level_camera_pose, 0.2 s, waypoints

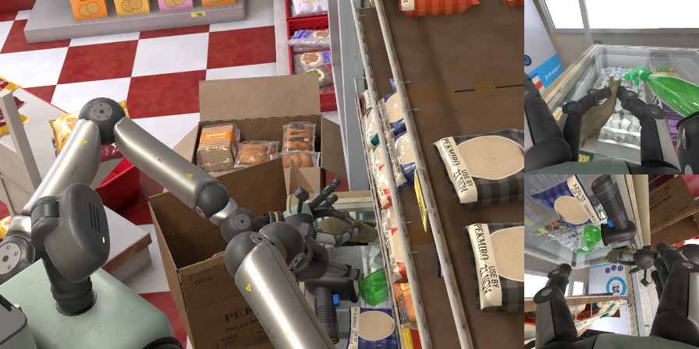R -20 1101 1126, 23 79 57, -93 0 37, 122, tips 0 -71 145, 23 69 147, 0 69 147, -23 69 147. L 51 1209 1356, 97 21 15, 13 10 -99, 3, tips 0 14 146, 23 -105 127, 0 -7 144, -23 -104 128. Camera 2109, -7 61 79, 99 11 0
R495775532523579557407500537122t500500500i500500500m500500500r500500500 L513802589597521515513510401003t500500500i500500500m500500500r500500500

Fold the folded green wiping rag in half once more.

L513801588596521516515506401000t500495498i500499499m500507497
